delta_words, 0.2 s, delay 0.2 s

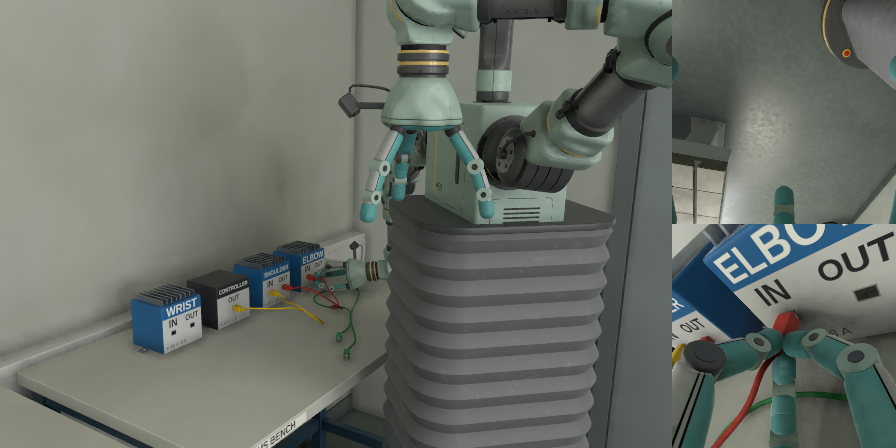R -46 581 1829, -97 17 15, 22 89 40, 4, tips 0 -9 146, 6 5 146, -12 7 148. L 100 142 751, 0 100 0, -19 0 98, 142, tips 0 82 147, 71 -41 147, -71 -41 147. Base. Camera 627, 0 22 98, 100 -1 0

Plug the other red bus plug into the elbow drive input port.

R left 12 up 1 away 3 tipaway 0 close 4t500502499i499498500m508496496 L left 1 near 1 B500500500
